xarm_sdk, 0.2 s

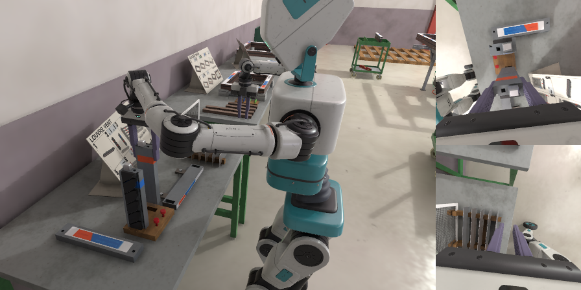R 341 -433 185, 0 0 -100, -100 -1 0, 26. L 534 202 260, 0 0 -100, 100 -1 0, 66. Base. Camera 47 966 772, 26 -84 -47, -95 -30 2
right.set_servo_cartesian([340.8, -433.0, 185.1, -180.0, -0.1, -89.3])
right.set_gripper_position(171)
left.set_servo_cartesian([533.6, 202.4, 260.2, -180.0, 0.1, 89.7])
left.set_gripper_position(437)
base.move(0.0, 0.0, 0.0)

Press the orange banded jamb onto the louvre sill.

right.set_servo_cartesian([340.5, -433.2, 184.7, -180.0, -0.1, -89.3])
left.set_servo_cartesian([524.3, 191.1, 266.7, -180.0, 0.1, 89.6])
left.set_gripper_position(369)
